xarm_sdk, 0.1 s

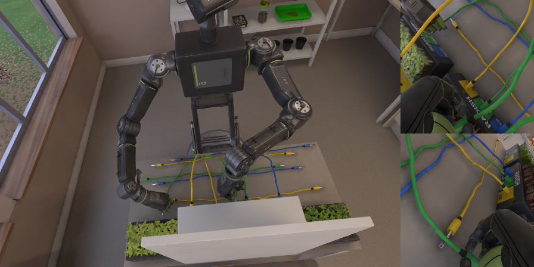R 534 -285 18, 23 1 -97, 0 100 1, 2, tips 19 34 106, 18 57 108, 7 45 63, -10 42 56, -22 41 51. L 554 35 196, 22 46 -86, 0 88 48, 1, tips 17 -35 106, 19 -57 108, 6 -45 62, -10 -43 56, -22 -42 51. Base. Camera 830 -43 1035, -56 -4 -83, 7 99 -10
right.set_servo_cartesian([533.5, -285.0, 17.5, 179.4, 13.3, 179.8])
right.set_gripper_position(17)
right.move_thumb(18.6, 34.0, 106.4)
right.move_index(18.4, 56.7, 108.2)
right.move_middle(6.5, 45.1, 63.0)
right.move_ring(-9.7, 42.4, 55.9)
right.move_little(-21.9, 41.4, 50.7)
left.set_servo_cartesian([553.8, 34.7, 195.8, 151.0, 11.3, 173.6])
left.set_gripper_position(7)
left.move_thumb(17.4, -35.2, 105.6)
left.move_index(18.7, -57.0, 107.7)
left.move_middle(6.1, -44.8, 62.2)
left.move_ring(-10.0, -42.9, 55.6)
left.move_little(-21.7, -41.8, 50.9)
base.move(0.0, 0.0, 0.0)

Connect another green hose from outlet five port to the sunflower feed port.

right.set_servo_cartesian([533.8, -285.8, 18.2, 179.2, 13.2, 179.7])
right.set_gripper_position(0)
right.move_thumb(18.6, 51.0, 96.4)
right.move_index(22.4, 39.8, 95.8)
right.move_middle(6.6, 44.4, 62.7)
right.move_ring(-10.7, 43.4, 55.9)
right.move_little(-21.5, 41.4, 50.7)
left.set_servo_cartesian([553.0, 34.8, 196.5, 151.0, 11.5, 173.7])
left.set_gripper_position(0)
left.move_thumb(18.9, -50.2, 97.1)
left.move_index(22.4, -39.3, 94.9)
left.move_middle(6.1, -44.9, 62.1)
left.move_ring(-10.1, -42.8, 55.5)
left.move_little(-21.1, -41.0, 51.6)
base.move(0.2, 0.0, 0.0)
